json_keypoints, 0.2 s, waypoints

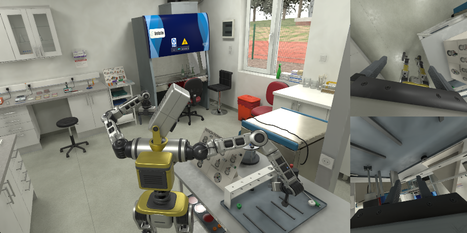R 124 -631 112, 76 22 -61, -20 97 9, 41. L 407 165 373, 0 0 -100, 0 -100 0, 110. Base. Camera -942 -293 1004, 90 18 -39, 16 -98 -7
{"right": {"points": [32.3, -657.5, 185.6, 129.9, -661.1, 109.4, 117.4, -601.5, 115.2]}, "left": {"points": [406.9, 165.5, 493.2, 407.0, 100.3, 373.4, 406.8, 230.3, 373.1]}, "base": [0.0, 0.0, 0.000]}

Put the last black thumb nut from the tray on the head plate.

{"right": {"points": [67.6, -633.4, 106.2, 172.2, -593.4, 52.3, 133.0, -542.5, 52.2]}, "left": {"points": [407.1, 165.3, 493.2, 407.2, 100.2, 373.3, 407.0, 230.2, 373.2]}, "base": [0.0, 0.0, -0.001]}
